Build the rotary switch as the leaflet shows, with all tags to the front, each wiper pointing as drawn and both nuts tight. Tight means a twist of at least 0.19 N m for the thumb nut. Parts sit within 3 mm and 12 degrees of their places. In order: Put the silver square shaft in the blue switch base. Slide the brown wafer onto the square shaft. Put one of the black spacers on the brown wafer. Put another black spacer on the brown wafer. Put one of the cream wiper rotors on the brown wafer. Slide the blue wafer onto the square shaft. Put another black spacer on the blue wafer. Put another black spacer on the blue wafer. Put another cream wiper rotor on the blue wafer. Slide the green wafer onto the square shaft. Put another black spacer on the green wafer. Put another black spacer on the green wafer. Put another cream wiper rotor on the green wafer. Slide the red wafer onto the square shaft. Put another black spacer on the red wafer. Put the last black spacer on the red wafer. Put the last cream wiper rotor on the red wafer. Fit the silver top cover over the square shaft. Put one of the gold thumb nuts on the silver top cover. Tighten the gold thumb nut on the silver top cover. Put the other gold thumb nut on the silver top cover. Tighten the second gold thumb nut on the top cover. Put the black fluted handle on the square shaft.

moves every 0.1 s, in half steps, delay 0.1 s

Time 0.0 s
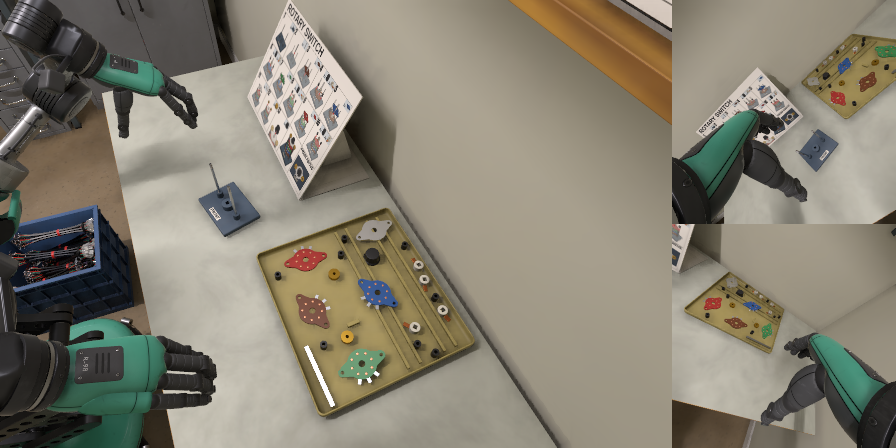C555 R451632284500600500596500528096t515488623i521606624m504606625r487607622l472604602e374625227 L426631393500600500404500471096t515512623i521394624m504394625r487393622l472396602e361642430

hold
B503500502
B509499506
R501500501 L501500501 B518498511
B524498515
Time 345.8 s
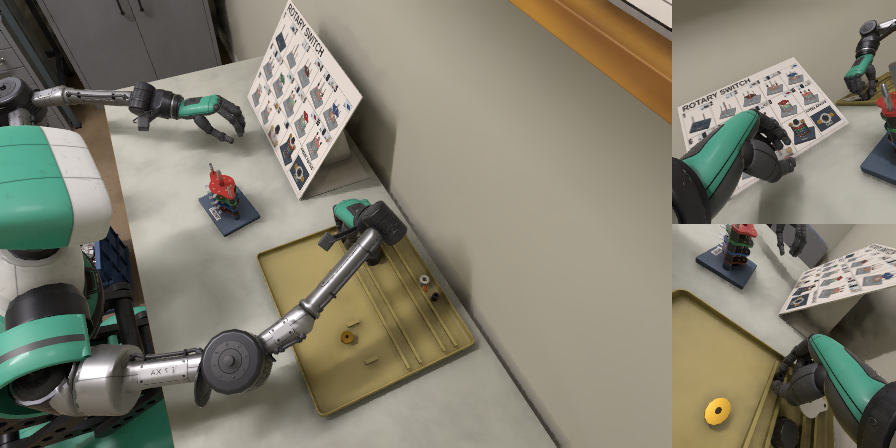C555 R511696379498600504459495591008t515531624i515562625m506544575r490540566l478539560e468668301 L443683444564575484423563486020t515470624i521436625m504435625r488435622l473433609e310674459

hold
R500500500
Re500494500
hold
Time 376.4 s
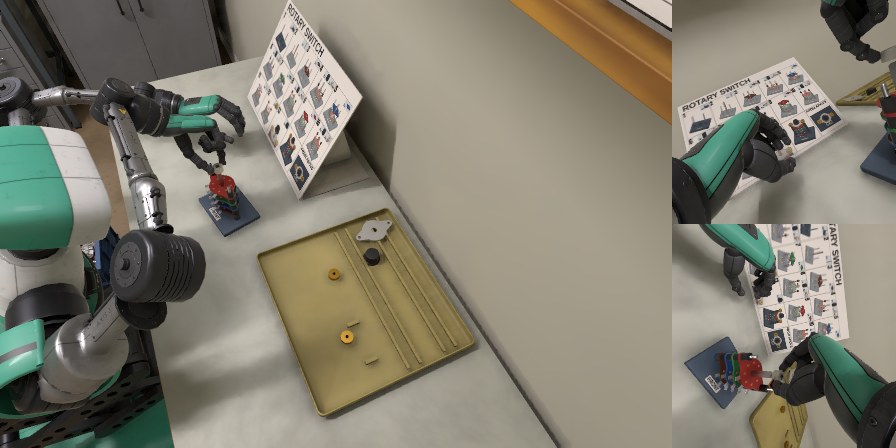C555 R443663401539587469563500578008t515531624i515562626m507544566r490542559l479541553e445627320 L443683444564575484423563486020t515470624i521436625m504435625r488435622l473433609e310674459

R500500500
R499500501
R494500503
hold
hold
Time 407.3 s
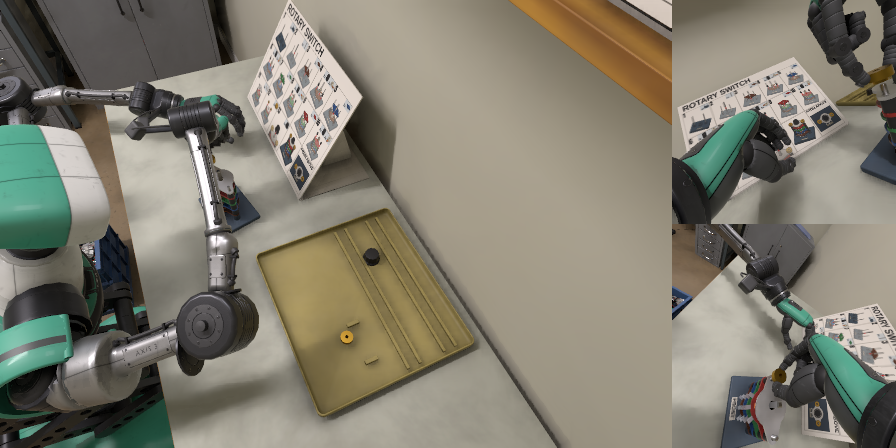C555 R437666409500600502480498598010t515529624i515563626m507544567r490541559l479541553e462650309 L443683444564575484423563486020t515470624i521436625m504435625r488435622l473433609e310673459

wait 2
R498500496506500500500t501505499i501492498e503498489
R498502496
hold
R499500499
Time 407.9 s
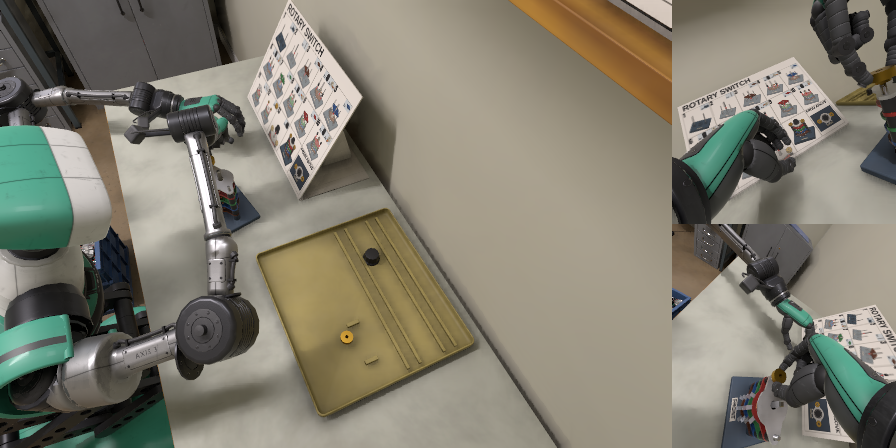C555 R437667409500600504480496598010t515528624i515563626m507544567r490541559l479541553e463651307 L443683444564575484423563486020t515470624i521436625m504435625r488435622l473433609e310674459

R499502499
R500504500
hold
R500502500
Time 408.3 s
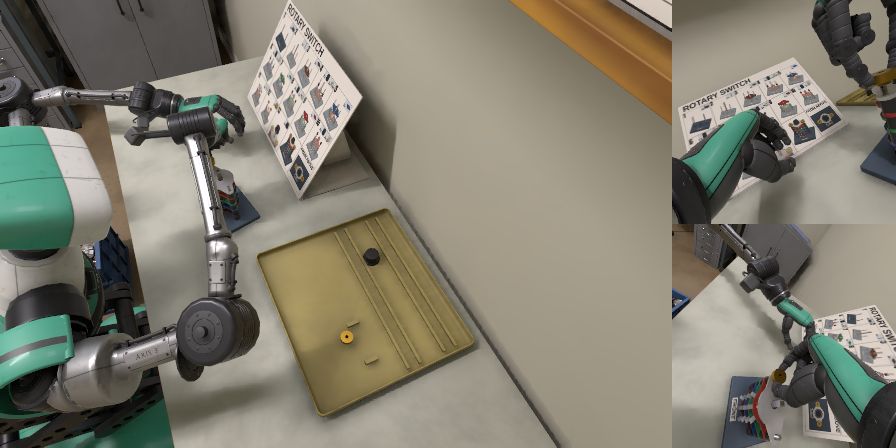C555 R437667409500600504480496598011t515528624i515563626m507544567r490541559l479541553e463651307 L443683444564575484424563486020t515470624i521436625m504435625r488435622l473433609e310674459

R500498500t500507499
hold
R500500500
hold
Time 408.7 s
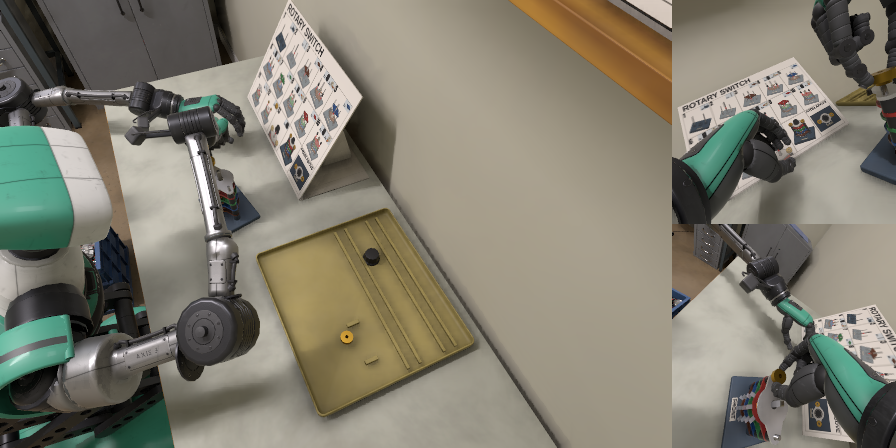C555 R437667409500600504480496598011t515528625i515563626m507544567r490541559l479541553e463651307 L443683444564575484423563486020t515470624i521436625m504435625r488435622l473433609e310674459

hold
hold
hold
R500498500
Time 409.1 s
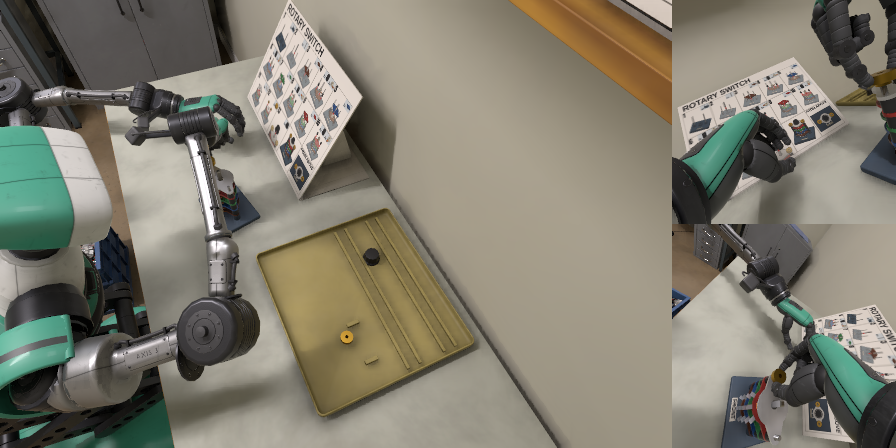C555 R437667409500600504480496598011t515528625i515563626m507544567r490541559l479541553e463651307 L443683444564575484424563486020t515470624i521436625m504435625r488435622l473433609e310674459

hold
R500498500
hold
hold
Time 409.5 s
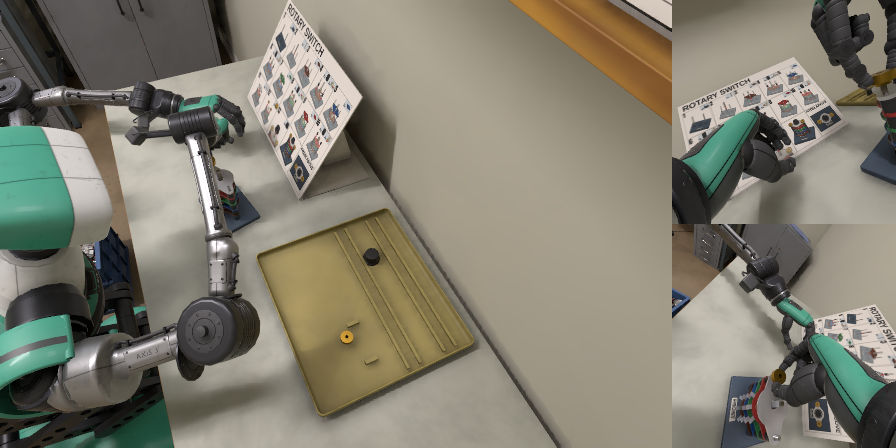C555 R438667409500600504480496598011t515528625i515563626m507544567r490541559l479541553e463651307 L443683444564575484423563486020t515470624i521436625m504435625r488435622l473433609e310674459

R500500500
hold
R500502500
Rt499506498
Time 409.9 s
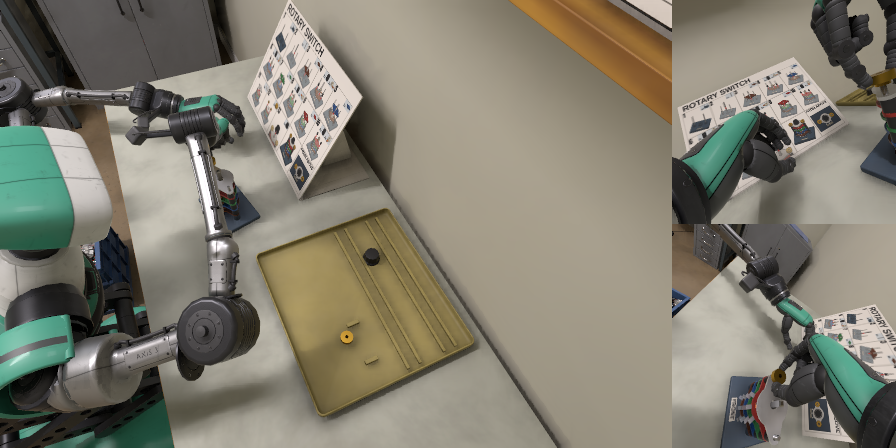C555 R438667409500600504480496598011t515528625i515563626m507544567r490541559l479541553e463651308 L443683444564575484424563486020t515470624i521436625m504435625r488435622l473433609e310674459

hold
R499500499
R499502499
R500502500
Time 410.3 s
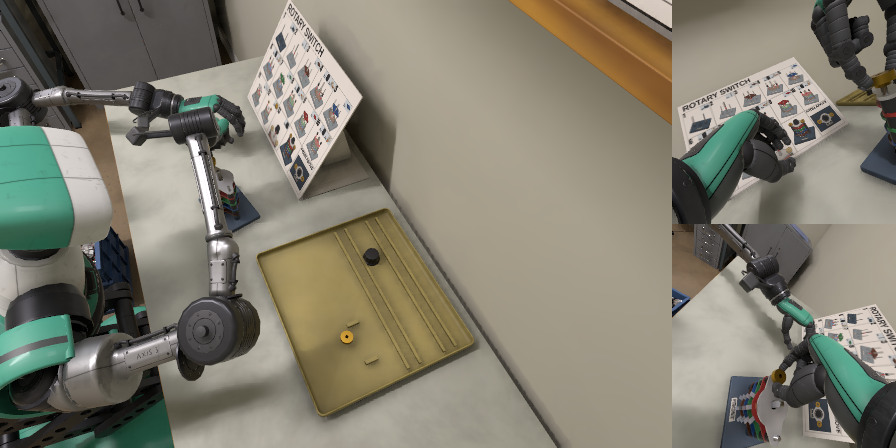C555 R437667409500600504480496598011t514528624i515563626m507544567r490541559l479541553e463651308 L443683444564575484423563486020t515470624i521436625m504435625r488435622l473433609e310674459

hold
hold
hold
R499502499
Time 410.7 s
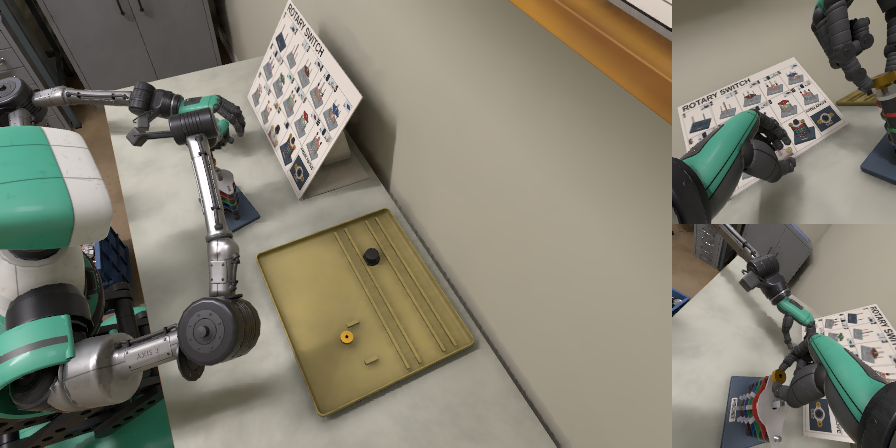C555 R438668409500600504480496598011t514528624i515563626m507544567r490541559l479541553e463651308 L443683444564575484423563486020t515470624i521436625m504435625r488435622l473433609e310674459

hold
hold
hold
R500498500501500499500
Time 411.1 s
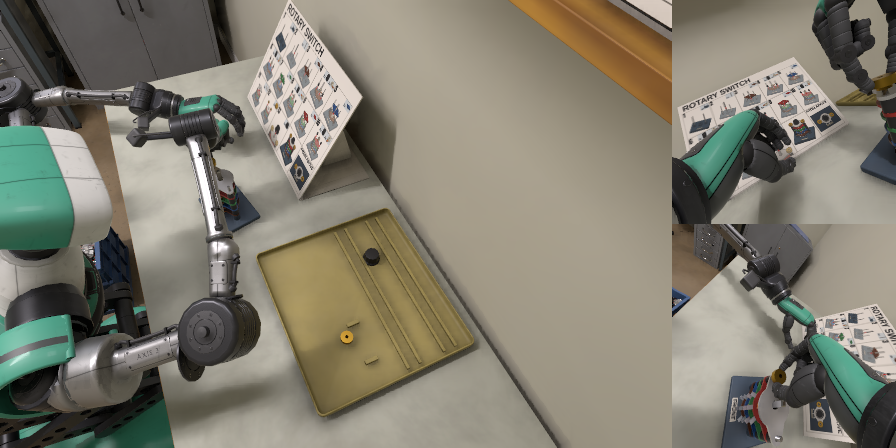C555 R437668409500600504480496598011t514528624i515563626m507544567r490541559l479541553e463651307 L443683444564575484423563486020t515470624i521436625m504435625r488435622l473433609e310674459

R499500501501500496500
hold
R499502499t501506499
R499502499
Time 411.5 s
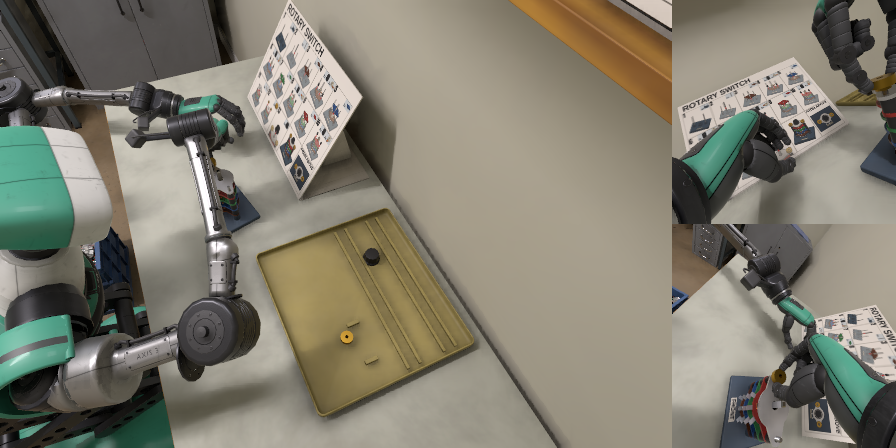C555 R437668409502600505480496598011t514528624i515563626m507544567r490541559l479541553e463651307 L443683444564575484424563486020t515470624i521436625m504435625r488435622l473433609e310674459

R499502499
R500502500
hold
R500502497
hold
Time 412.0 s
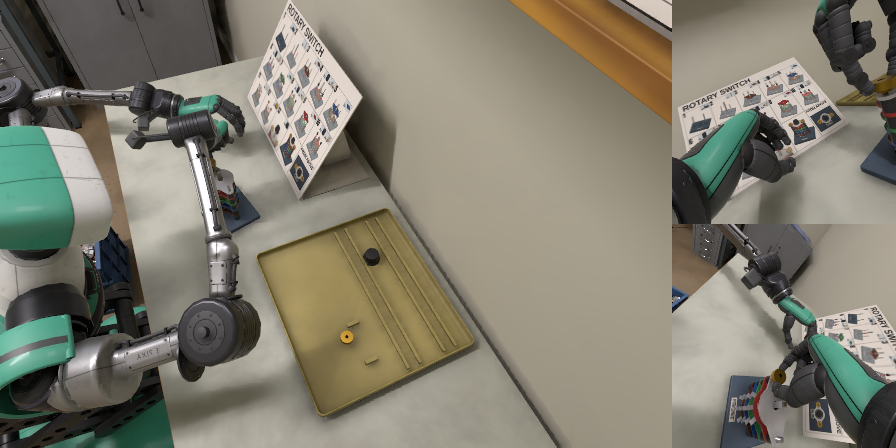C555 R437669409502600505480495598011t515528624i515563626m507544567r490541559l479541553e463651307 L443683444564575484424563486020t515470624i521436625m504435625r488435622l473433609e310674459

R500500500
R500498500t501507499i501491498
Rm500500499
hold
Rr499501499
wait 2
R500500500500502500500
R500500500500506500500
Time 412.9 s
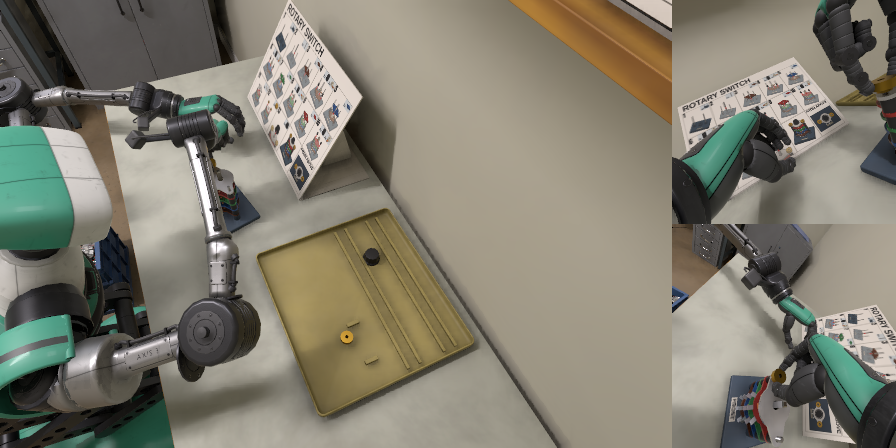C555 R437669409502600505480496598010t515528625i515563626m507544566r490542558l479541553e463651307 L443683444564575484424563486020t515470624i521436625m504435625r488435622l473433609e310674459

R499500499500512500500
R500500497500518500500t501506499i501493498
R501500499500522500500
R500500500499526501500
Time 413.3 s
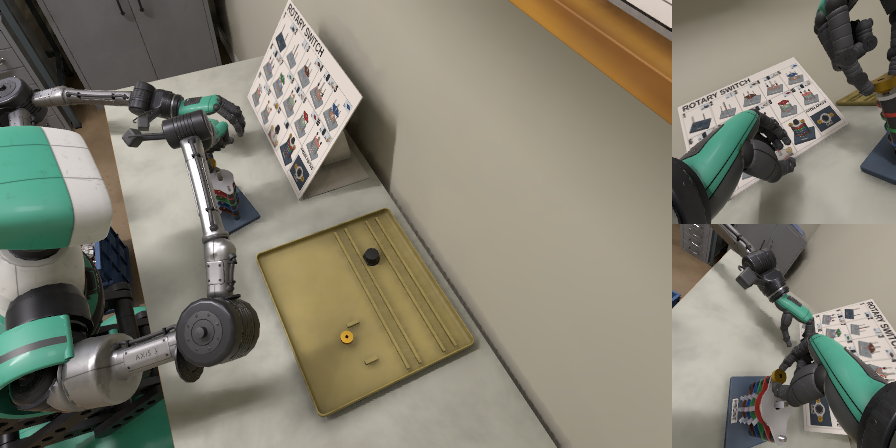C555 R437669409502600505488496599010t514528625i515563626m507544566r490542558l479541553e463650307 L443683444564575484423563486020t515470624i521436625m504435625r488435622l473433609e310674459

R500500500499528501500t501507498i501491497
R500500500499528501500
R500502500500528500500
R499500499500530500500i501492498
